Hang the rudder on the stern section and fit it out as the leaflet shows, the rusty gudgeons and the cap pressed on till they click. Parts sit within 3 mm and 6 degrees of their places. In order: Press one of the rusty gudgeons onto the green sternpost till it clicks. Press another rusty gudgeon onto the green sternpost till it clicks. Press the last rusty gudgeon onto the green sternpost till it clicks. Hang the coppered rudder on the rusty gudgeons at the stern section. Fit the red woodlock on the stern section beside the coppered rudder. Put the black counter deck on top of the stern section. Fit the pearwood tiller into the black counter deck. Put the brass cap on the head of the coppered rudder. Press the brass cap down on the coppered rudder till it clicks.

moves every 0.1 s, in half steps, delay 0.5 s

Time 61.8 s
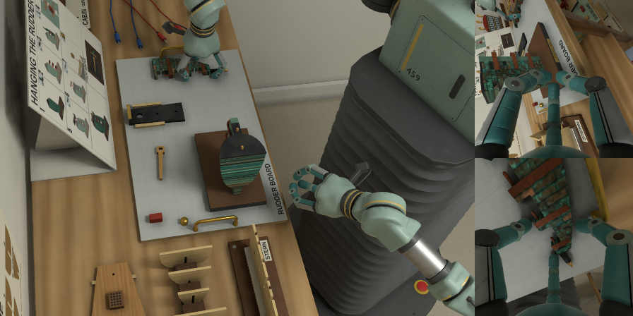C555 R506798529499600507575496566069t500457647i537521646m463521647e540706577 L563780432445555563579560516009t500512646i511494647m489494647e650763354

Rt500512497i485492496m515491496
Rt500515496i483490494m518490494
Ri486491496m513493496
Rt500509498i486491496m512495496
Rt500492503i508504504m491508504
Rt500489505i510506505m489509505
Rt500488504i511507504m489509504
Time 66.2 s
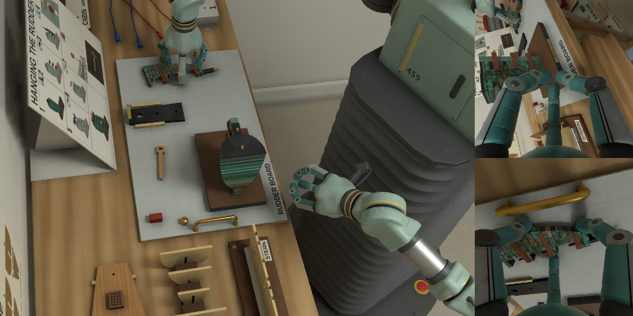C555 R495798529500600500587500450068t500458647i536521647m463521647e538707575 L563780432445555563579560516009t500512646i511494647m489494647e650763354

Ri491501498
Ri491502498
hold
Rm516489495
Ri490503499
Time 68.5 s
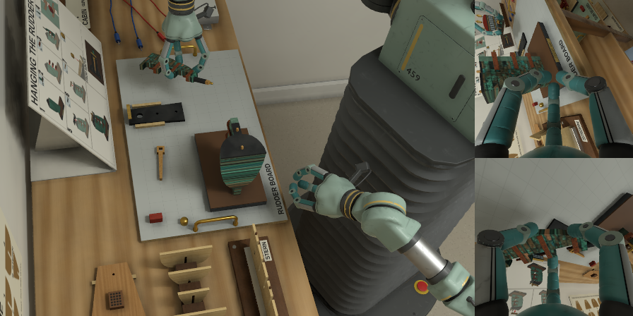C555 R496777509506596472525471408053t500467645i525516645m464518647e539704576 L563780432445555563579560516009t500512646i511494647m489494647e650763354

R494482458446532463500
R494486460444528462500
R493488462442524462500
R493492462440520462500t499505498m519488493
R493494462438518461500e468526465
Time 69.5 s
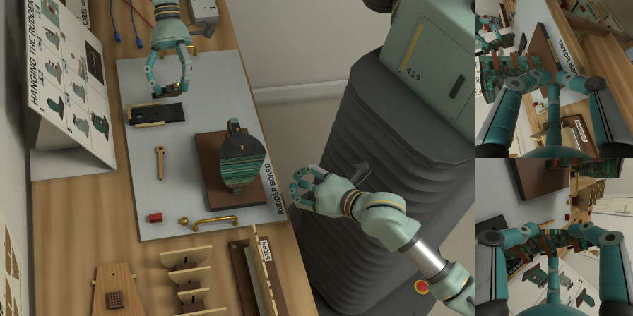C555 R493769486518554418449434445053t500467646i526516645m465519646e535708572 L563780432445555563579560516009t500512646i511494647m489494647e650763354

R501520494476502487500
hold
hold
hold
hold
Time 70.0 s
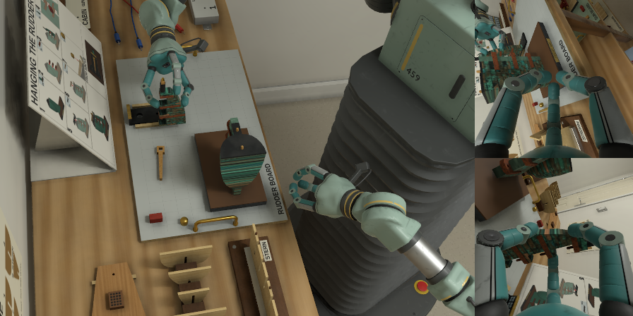C555 R491770478520511403428434478053t500467645i526516645m465519646e528719561 L563780432445555563579560516009t500512646i511494647m489494647e650762354

R505510497501502506500
R507520497500502510500
R507522497
R504516499
hold
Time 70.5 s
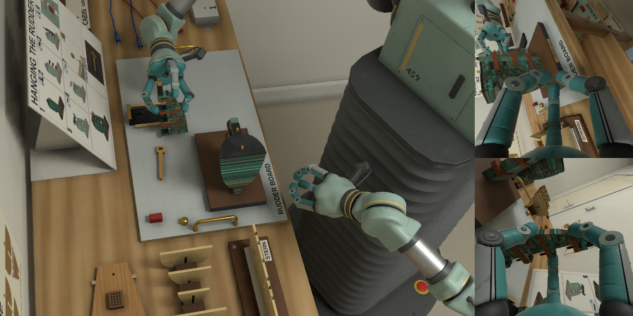C555 R491773478520499402424437485053t500467645i526516645m465519646e526725557 L563780432445555563579560516009t500512646i511494647m489494647e650763354

hold
hold
Rt499503499i496501499m514492496
Rt500501500i498501500m505497499
Rt500499500i501500500m499500500
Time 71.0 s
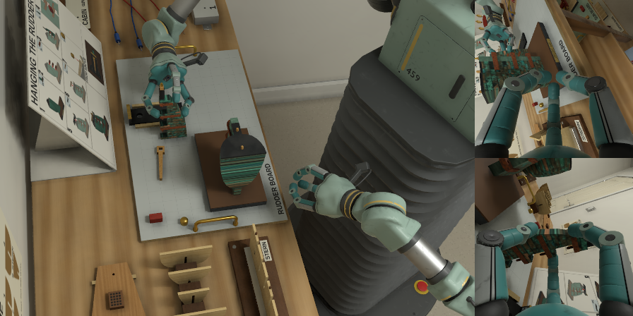C555 R492777477519500402426434486053t500467645i526516645m465519646e526727556 L563780432445555563579560516009t500512646i511494647m489494647e650763354

Rt500498500i502501500m498501500
Rt500496500i503502500m498501500
Rt500496500i504503500m497501500
Rt500486501i513508501m491506500
Rt500487501i513507501m493505500
Rt500491501m497502500
Rt500498500m501500500
Ri502501500
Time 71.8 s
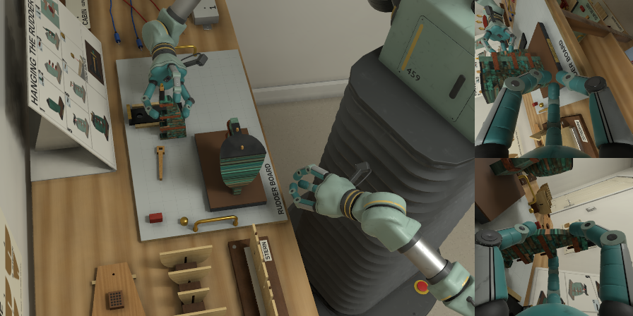C555 R492777477519500402426434486058t500464645i528516646m462521646e526727556 L563780432445555563579560516009t500512646i511494647m489494647e650763354

hold
hold
R501490516507500504500
R498482530519500508500t500502500i498499500m502499500
R501476537536500515500t500504500i495497499m505497499
R504472531551500522500i497498500m503498500
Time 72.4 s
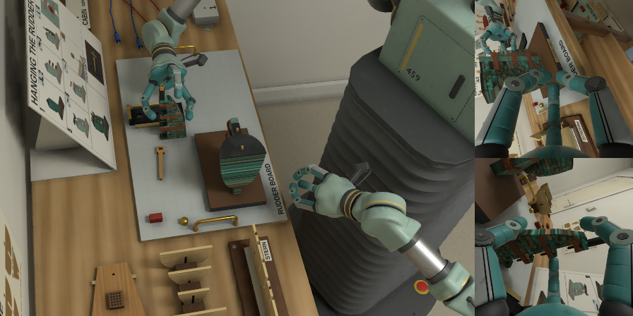C555 R492777477519500402427434486082t500451646i542524647m457525647e526727556 L563780432445555563579560516009t500512646i511494647m489494647e650763354

R509470524564500527500t500503500i497498500m503498500
R513468519569500530500t500508499i491495499m509495499
R514466513569500532500t500502500i498499500m502499500
R513466509567498532500t500507500i492495499m508495499
R513466507563496531500t500500501i499500500m501500500
R513466505564494529500t500505499i493496499m507496499
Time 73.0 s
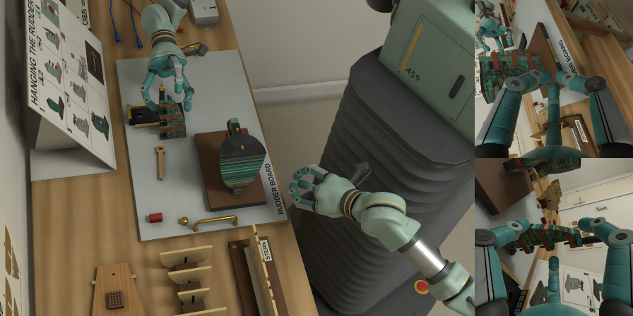C555 R491775482519517403431432475075t500454646i539522646m460523646e529718563 L563780432445555563579560516009t500512646i511494647m489494647e650763354

R515466505564490529500t500503500i499500501m501499501
R520460504567486532500i497498500m503498500
R525456505567480534500t500499501i501500501m499501501
R533450500564472535500t500504501i497498501m504498501
R536452495557468534500i496498500e462472456
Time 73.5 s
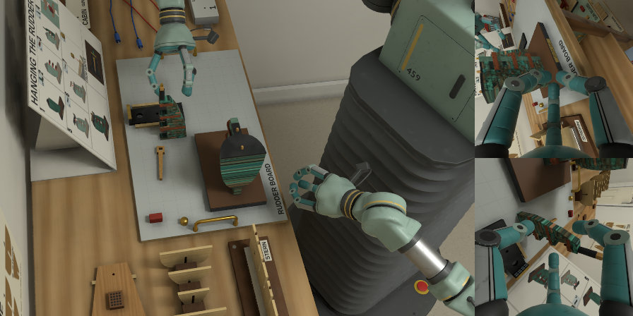C555 R494770486511563423447439442059t500461646i532518646m467519646e537706574 L563780432445555563579560516009t500512646i511494647m489494647e650763354

R537462487547466532500t500505500m504497500e460472453
R535480478539466530500t500506500i496498500m504497500e458474447
R529502467533464529500t500504499i496497499m505497498e454480442
R521520457529464530500t500502500i499500500m501500500e451484431
R512538451528462534500t500503499i497498499m504498499
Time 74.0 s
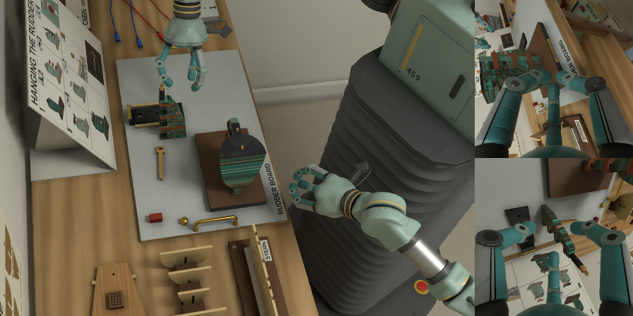C555 R498763487500591460468462413054t500464647i530517647m470517647e535703571 L563780432445555563579560516009t500512646i511494647m489494647e650763354

R502552451526462536500t500501500i500500501m500501500
R491558462520468533500
R487554475513476525500m499501501
R490536488507486516500
hold
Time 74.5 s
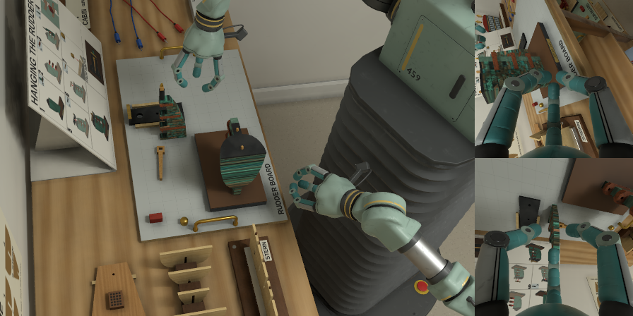C555 R504761483485598485497484401039t500472646i524514646m476513646e526698561 L563780432445555563579560516009t500512646i511494647m489494647e650762354

hold
hold
hold
R491516496502500502500t500501500i497499499m502498499
R477534493t500504499i493496498m507496498
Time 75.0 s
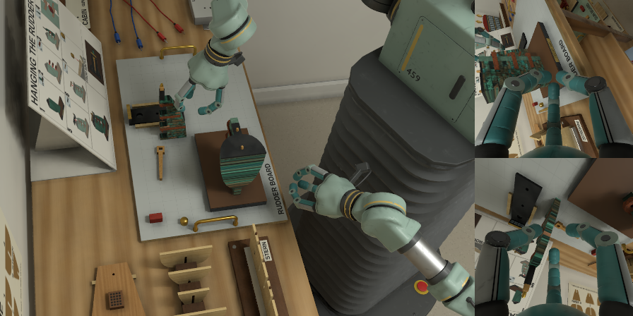C555 R502772476468594493520499402039t500473646i524514647m476514647e519699549 L563780431445555563579560516009t500512646i511494647m489494647e650763354

R469548494t500501500i498499499m502499499
R469550494t500504499i495497498m505497498
R476538497t500501500i500499500m500499500e493512486
R484524499t500503499i496497499m504497499
Rt500499501i503502502m497501502
